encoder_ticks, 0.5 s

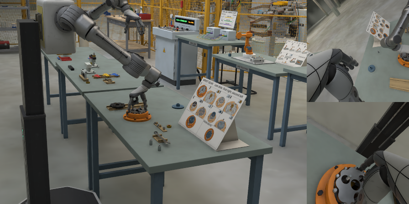R joints 45 31 -68 89 87 -97 -111, 468 -141 50, -1 -5 -100, -100 8 0, 63, tips 10 -4 134, 17 103 136, 7 48 68, -12 46 60. L joints 49 64 -26 129 82 -79 17, 568 212 467, 0 0 -100, -64 77 0, 104, tips 9 10 133, 25 -112 135, 6 -113 135, -11 -113 131. Torso joints 939. Base. Camera -314 -2210 743, 38 88 -28, 92 -39 2
2564,2398,1275,3058,3040,946,781,63,10,-4,134,17,103,136,7,48,68,-12,46,60,2602,2779,1755,3511,2983,1148,2240,104,9,10,133,25,-112,135,6,-113,135,-11,-113,131,939,0,0,2048

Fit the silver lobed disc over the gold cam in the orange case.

2563,2395,1273,3051,3037,947,776,48,11,15,135,17,84,137,7,48,68,-12,46,60,2602,2780,1755,3511,2983,1148,2240,104,9,10,133,25,-112,135,6,-113,135,-11,-113,131,939,0,0,2048
